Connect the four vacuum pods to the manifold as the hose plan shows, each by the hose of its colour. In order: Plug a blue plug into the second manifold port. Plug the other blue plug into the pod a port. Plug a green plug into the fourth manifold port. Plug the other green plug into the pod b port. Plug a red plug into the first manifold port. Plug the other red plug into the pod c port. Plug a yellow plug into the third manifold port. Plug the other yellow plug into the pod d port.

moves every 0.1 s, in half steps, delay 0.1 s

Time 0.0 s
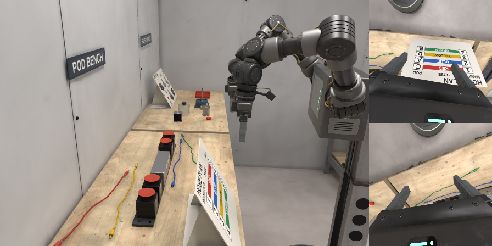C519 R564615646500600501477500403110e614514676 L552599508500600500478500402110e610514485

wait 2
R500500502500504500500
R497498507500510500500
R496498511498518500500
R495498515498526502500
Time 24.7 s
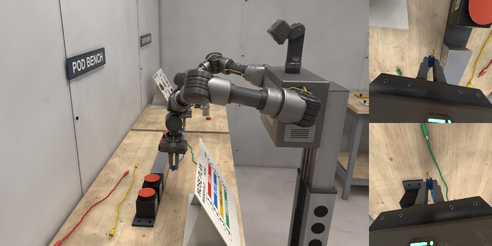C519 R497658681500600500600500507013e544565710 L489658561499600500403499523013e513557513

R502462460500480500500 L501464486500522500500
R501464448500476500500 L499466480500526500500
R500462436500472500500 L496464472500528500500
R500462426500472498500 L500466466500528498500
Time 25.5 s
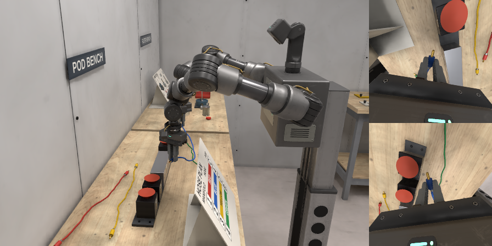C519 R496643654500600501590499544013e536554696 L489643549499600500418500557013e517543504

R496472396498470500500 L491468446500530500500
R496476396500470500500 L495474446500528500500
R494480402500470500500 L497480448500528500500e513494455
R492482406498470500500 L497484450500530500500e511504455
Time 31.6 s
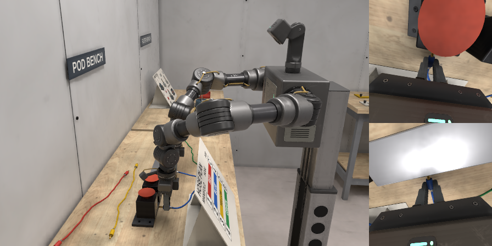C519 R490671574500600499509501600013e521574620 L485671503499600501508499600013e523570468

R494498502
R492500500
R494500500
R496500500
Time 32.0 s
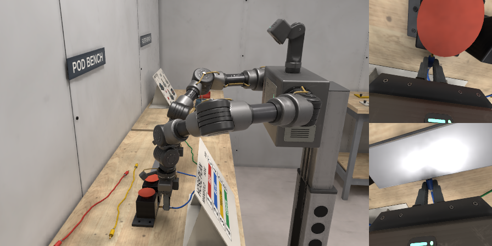C519 R488671575500600499508501600013e521574619 L485672504499600501508499600013e523570468

R494498500
R494500500
R494500500
hold
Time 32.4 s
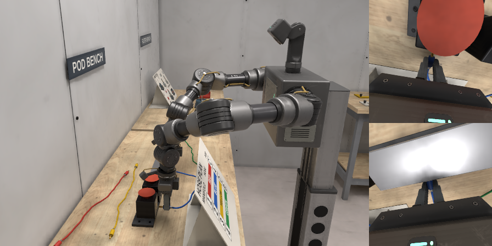C519 R487671575500600499509501600013e521574619 L485671504499600501508499600013e523570468

hold
R496500500
R494500500
hold
hold
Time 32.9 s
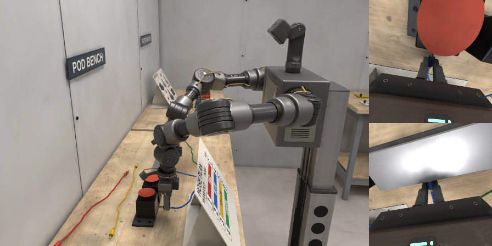C519 R487671575500600499509500600013e521574618 L485671504499600501508499600013e523570468

hold
R494500500
R492502500
R494502498
R496498500
hold
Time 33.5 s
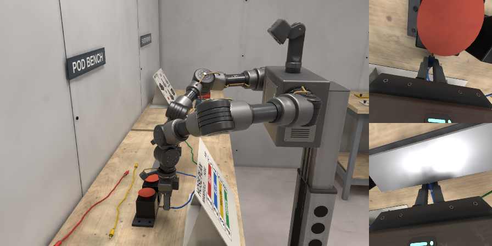C519 R486671575500600500509500600013e521575618 L485671504499600501508499600013e523570468

R494498500500502500500
R494498500
R494498502
R492498502
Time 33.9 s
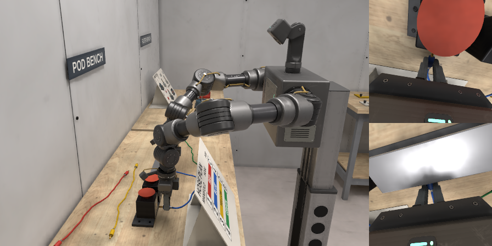C519 R486671575501600500509500600013e521575618 L485671504499600501508499600013e523570468

R488500503500500500500
R488500503
R488500503500500500500
R486500503
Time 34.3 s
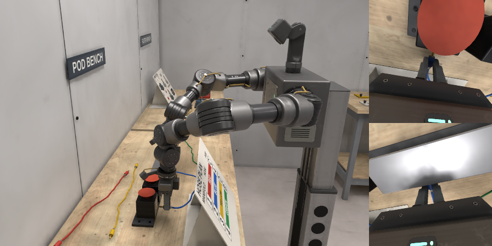C519 R486671575502600499509500600013e522575617 L485671503499600501508499600013e523570468

R486500503500500500500
R486500503500502500500
R484500503500502500500
R484502503500500500500
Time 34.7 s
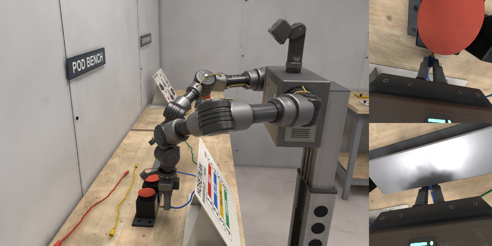C519 R485671575504600499509500600013e522576616 L485671504499600501508499600013e523570468

R484502503500500500500
R482502503500500500500
R482502503500502500500
R496504500500500502500
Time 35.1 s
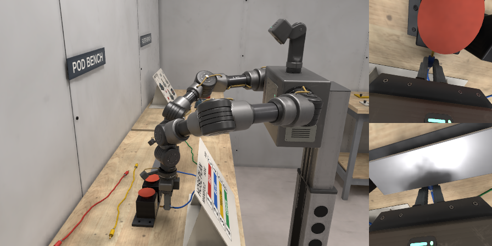C519 R485671575507600499509500600013e523577614 L485671504499600501508499600013e523570468

hold
hold
hold
hold
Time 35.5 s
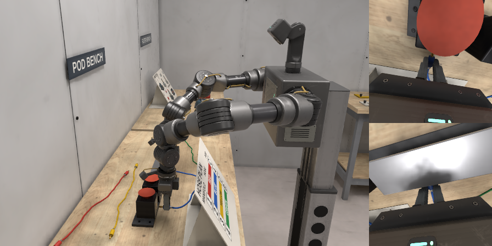C519 R485671575506600500509500600013e522576615 L485671504499600501508499600013e523570468

hold
R496502500500500504500
R494504500500500506500
R494504500498500506500
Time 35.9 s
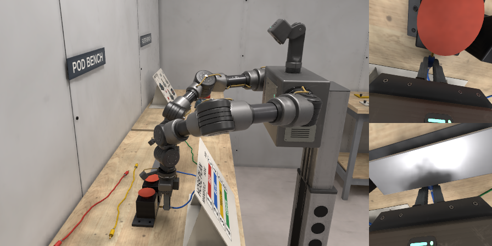C519 R485671575505600500509500600013e522576615 L485671504499600501508499600013e523570468

R496504500498500506500
hold
R496504500500500502500
hold
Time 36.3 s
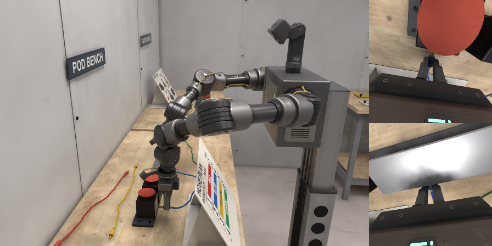C519 R485671575501600499509500600013e522575617 L485671504499600501508499600013e523570468

hold
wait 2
R494504500
R492504500
hold
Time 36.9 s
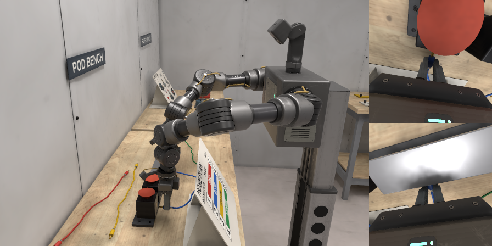C519 R485671575501600500509500600013e522575617 L485671504499600501508499600013e523570468

R490502503e498514504
R488504503
hold
R488504503
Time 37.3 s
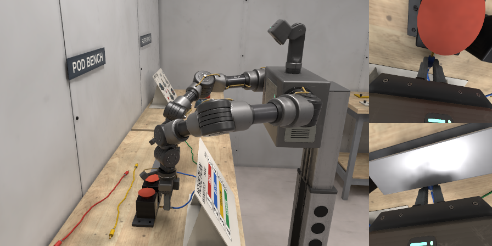C519 R485671575501600499509500600013e522577617 L485671504499600501508499600013e523570468

R488504503500500502500
hold
R488504501
R488502501
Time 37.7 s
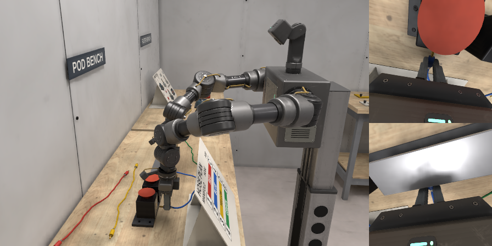C519 R485671575501600499509500600013e522577617 L485671503499600501508499600013e523570468

R488502501
R488504503
hold
R486504503
hold
R484502503
hold
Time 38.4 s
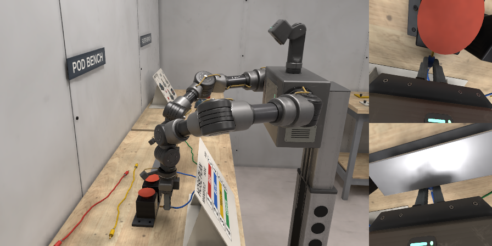C519 R484671575502600500509500600013e522578616 L485671504499600501508499600013e523570468

hold
R488504503
R490504503
R492504502
R494504502
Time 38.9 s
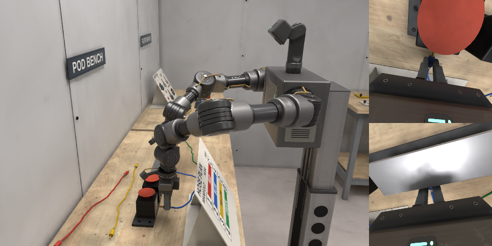C519 R484671575501600499509500600013e522577617 L485671504499600501508499600013e523570468

R496504502
R498504502
R502502502
R504502502
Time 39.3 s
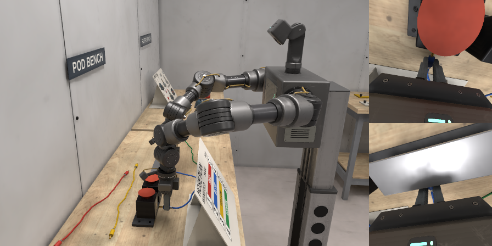C519 R484671575500600499509501600013e521577618 L485671503499600501508499600013e523570468

R506502502
hold
hold
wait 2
R502498500500500500500
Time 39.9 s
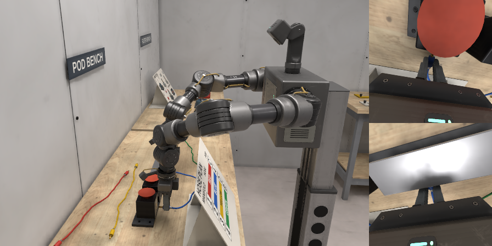C519 R484671575500600499509501600013e521577618 L484672503499600501508499600013e523570468

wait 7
R502498500500500500515 L500498502
L498498502
L496498502
L496498502
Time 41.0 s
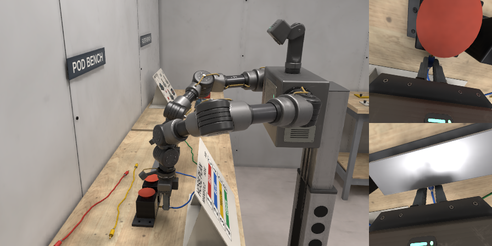C519 R485671575500600499509501600027e521577618 L484671504499600501508499600013e523570468

L496500502
L498500502
hold
hold
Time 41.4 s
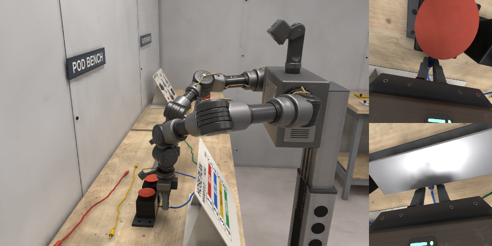C519 R485671575500600499509501600028e521577618 L483671504499600501508499600013e522570469

R500500500
hold
L498500500
L496500500
L494500502
L494500502
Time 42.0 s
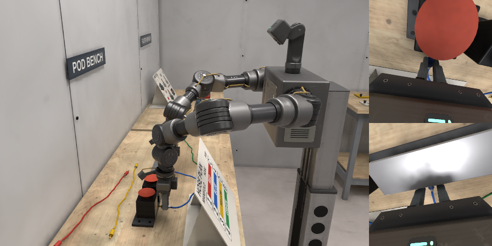C519 R484671575500600499509501600028e521577618 L483671504499600501508499600013e522570469

L494500500
L494498500
L494500500
L494500500
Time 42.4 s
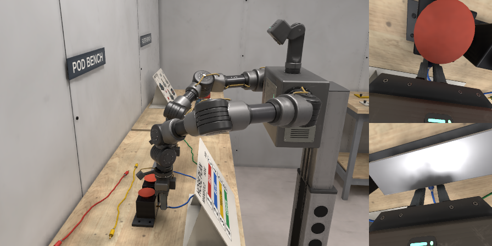C519 R484671575500600499509501600028e521577618 L482671504499600501508499600013e522570470

L500500500
hold
hold
hold
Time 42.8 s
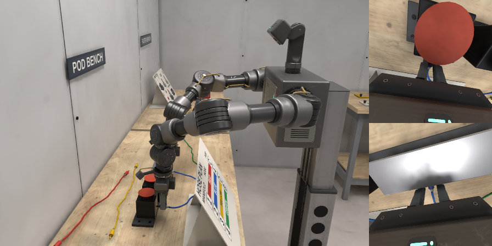C519 R485671575500600499509501600028e521577618 L481671504499600501508499600013e522570470

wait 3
L498500502
L496500502
L494500502
L494498502
L492498502
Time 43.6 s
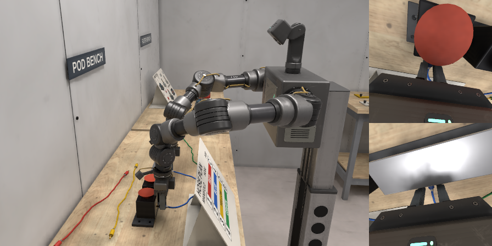C519 R485671575500600499509501600028e521577618 L481671504500600501508499600013e521571471

L490500503
L488500503
L490500501
L492500500
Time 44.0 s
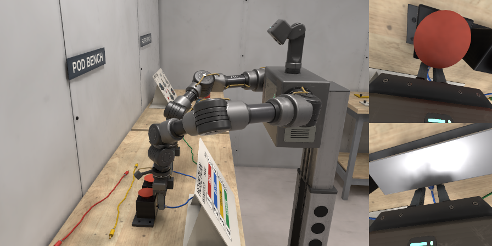C519 R485671575500600499509501600028e521577618 L480671504500600501508500600013e521571472

L490500501
L488500501
L486500501
L486500501
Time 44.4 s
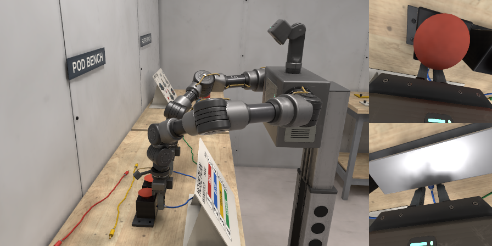C519 R485671575500600499509501600028e521577618 L479671504500600501508499600013e521571473

L484500503
L482500503
L480500503
hold
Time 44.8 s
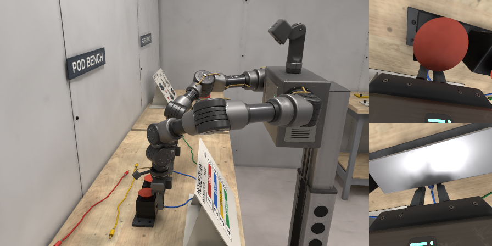C519 R485671575500600499509501600028e521577618 L478671504501600500508499600013e520571474

hold
L490500503
L494498502
L498498502
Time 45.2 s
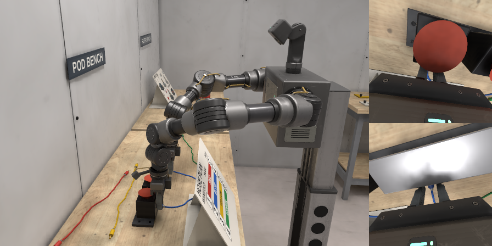C519 R485671575500600499509501600028e521577618 L478671504501600500508500600013e520571474

L502498502
L504498504
L506498504
L508496504
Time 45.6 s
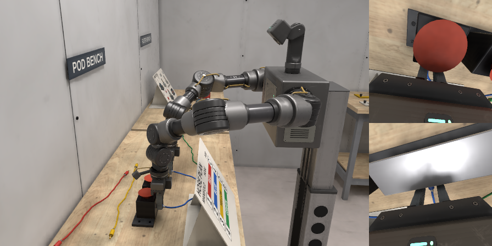C519 R484671575500600499509501600028e521577618 L478671504499600500508500600013e520571473

hold
hold
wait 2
L504496502500500500500
hold
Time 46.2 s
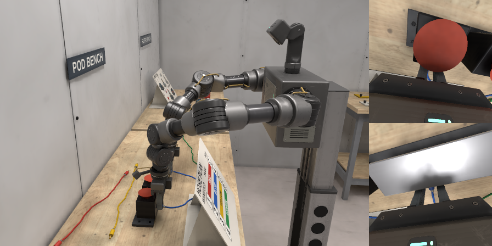C519 R484671575500600499509501600028e521577618 L478671504499600500508500600013e521571472

hold
hold
R504488500500500500503 L504498500500500500514
R506474500 L504498500500500500513
